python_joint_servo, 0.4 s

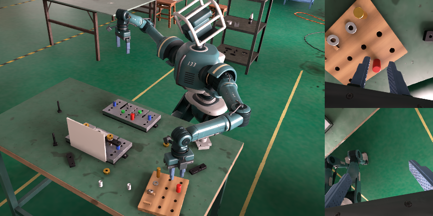R joints 41 101 -6 118 -64 115 -151, 269 -419 266, 0 0 -100, 0 -100 0, 110. L joints 96 61 -97 68 -86 90 -97, 514 475 90, 0 -1 -100, -97 24 0, 34. Torso joints 325. Base. Camera 1096 1111 1003, -50 -66 -56, -82 57 5
right.servo_j([0.712, 1.766, -0.113, 2.058, -1.119, 2.016, -2.633])
right.gripper.move(0.110)
left.servo_j([1.682, 1.072, -1.688, 1.193, -1.507, 1.576, -1.696])
left.gripper.move(0.034)
torso.move(0.325)
base.move(0.000, 0.000, 0.000)

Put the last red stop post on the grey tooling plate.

left.servo_j([1.652, 1.061, -1.687, 1.085, -1.513, 1.547, -1.758])
